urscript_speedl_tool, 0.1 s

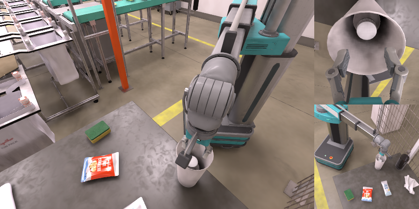R 93 391 212, 0 100 0, -86 0 50, 46. Camera 593, -2 70 71, 100 3 0

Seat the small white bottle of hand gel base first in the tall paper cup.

speedl(in_tool([-0.003, 0.004, -0.112, 0.00, 0.00, 0.00]), a=5)
rq_move(89)
